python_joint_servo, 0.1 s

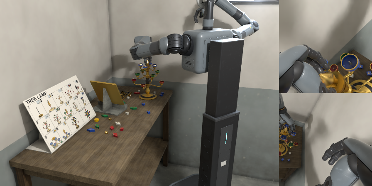R joints 26 94 27 128 104 -97 40, 422 -291 643, 0 1 -100, 99 16 1, 58, tips 17 10 123, 27 84 124, 6 84 124, -13 40 66. L joints 65 36 -53 77 78 -60 -13, 688 33 312, 1 0 -100, -52 86 0, 43, tips 18 -18 123, 26 -77 125, 6 -77 125, -13 -41 65. Torso joints 828. Base. Camera -1133 1181 810, 81 -48 -34, -51 -86 -2
right.servo_j([0.452, 1.639, 0.476, 2.227, 1.817, -1.699, 0.702])
right.gripper.move(0.058)
right.move_thumb(0.017, 0.010, 0.123)
right.move_index(0.027, 0.084, 0.124)
right.move_middle(0.006, 0.084, 0.124)
right.move_ring(-0.013, 0.040, 0.066)
left.servo_j([1.128, 0.637, -0.928, 1.346, 1.370, -1.054, -0.232])
left.gripper.move(0.043)
left.move_thumb(0.018, -0.018, 0.123)
left.move_index(0.026, -0.077, 0.125)
left.move_middle(0.006, -0.077, 0.125)
left.move_ring(-0.013, -0.041, 0.065)
torso.move(0.828)
base.move(0.000, 0.000, 0.000)

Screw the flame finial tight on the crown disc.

right.gripper.move(0.057)
right.move_index(0.027, 0.083, 0.124)
left.servo_j([1.128, 0.636, -0.928, 1.343, 1.370, -1.053, -0.234])
left.gripper.move(0.042)
left.move_thumb(0.017, -0.018, 0.123)
left.move_index(0.026, -0.076, 0.125)
left.move_ring(-0.013, -0.040, 0.067)
